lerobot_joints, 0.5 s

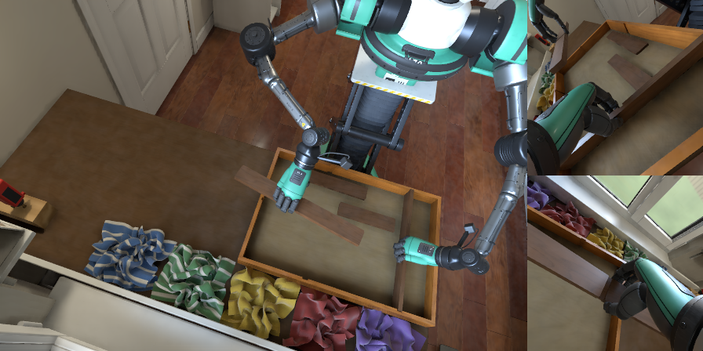R joints 61 55 -74 108 35 -69 69, 529 -208 889, 0 0 -100, 99 -17 0, 44, tips 15 16 124, 21 75 125, 4 75 125, -13 75 122, -28 71 109. L joints 65 27 -80 41 116 -75 -99, 523 182 775, -7 -1 -100, 20 98 -2, 6, tips 14 -35 124, 20 -57 125, 4 -55 125, -13 -51 121, -27 -53 109. Torso joints 299. Base. Camera 943 -235 1764, -47 -8 -88, -30 95 7
{"right_j1.pos": 61.4, "right_j2.pos": 54.6, "right_j3.pos": -74.0, "right_j4.pos": 107.6, "right_j5.pos": 34.5, "right_j6.pos": -68.5, "right_j7.pos": 69.1, "right_grip.pos": 46, "right_thumb_x.pos": 14.9, "right_thumb_y.pos": 16.0, "right_thumb_z.pos": 124.1, "right_index_x.pos": 20.9, "right_index_y.pos": 75.0, "right_index_z.pos": 125.3, "right_middle_x.pos": 4.3, "right_middle_y.pos": 74.9, "right_middle_z.pos": 125.3, "right_ring_x.pos": -12.7, "right_ring_y.pos": 74.9, "right_ring_z.pos": 121.5, "right_little_x.pos": -27.7, "right_little_y.pos": 70.6, "right_little_z.pos": 109.2, "left_j1.pos": 65.4, "left_j2.pos": 27.3, "left_j3.pos": -80.2, "left_j4.pos": 41.1, "left_j5.pos": 115.8, "left_j6.pos": -74.6, "left_j7.pos": -98.9, "left_grip.pos": 6, "left_thumb_x.pos": 14.5, "left_thumb_y.pos": -34.7, "left_thumb_z.pos": 124.0, "left_index_x.pos": 20.1, "left_index_y.pos": -57.0, "left_index_z.pos": 124.8, "left_middle_x.pos": 4.0, "left_middle_y.pos": -54.6, "left_middle_z.pos": 124.9, "left_ring_x.pos": -12.6, "left_ring_y.pos": -51.4, "left_ring_z.pos": 121.4, "left_little_x.pos": -27.2, "left_little_y.pos": -52.8, "left_little_z.pos": 109.2, "t1.pos": 298.6, "forward.pos": 0.0, "left.pos": 0.0, "turn_left.pos": 0.0}

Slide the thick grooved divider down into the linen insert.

{"right_j1.pos": 61.4, "right_j2.pos": 54.7, "right_j3.pos": -74.0, "right_j4.pos": 107.7, "right_j5.pos": 34.6, "right_j6.pos": -68.5, "right_j7.pos": 69.2, "right_grip.pos": 31, "right_thumb_x.pos": 15.1, "right_thumb_y.pos": 49.1, "right_thumb_z.pos": 115.1, "right_index_x.pos": 20.6, "right_index_y.pos": 58.1, "right_index_z.pos": 121.4, "right_middle_x.pos": 4.7, "right_middle_y.pos": 62.8, "right_middle_z.pos": 122.3, "right_ring_x.pos": -12.1, "right_ring_y.pos": 70.2, "right_ring_z.pos": 120.8, "right_little_x.pos": -27.7, "right_little_y.pos": 70.4, "right_little_z.pos": 109.1, "left_j1.pos": 65.5, "left_j2.pos": 27.8, "left_j3.pos": -80.1, "left_j4.pos": 41.9, "left_j5.pos": 115.7, "left_j6.pos": -74.8, "left_j7.pos": -98.6, "left_grip.pos": 0, "left_thumb_x.pos": 14.7, "left_thumb_y.pos": -62.8, "left_thumb_z.pos": 112.0, "left_index_x.pos": 19.8, "left_index_y.pos": -39.4, "left_index_z.pos": 117.0, "left_middle_x.pos": 4.4, "left_middle_y.pos": -48.7, "left_middle_z.pos": 122.5, "left_ring_x.pos": -12.2, "left_ring_y.pos": -48.2, "left_ring_z.pos": 120.1, "left_little_x.pos": -27.2, "left_little_y.pos": -52.7, "left_little_z.pos": 109.1, "t1.pos": 298.7, "forward.pos": -0.1, "left.pos": 0.0, "turn_left.pos": 0.0}
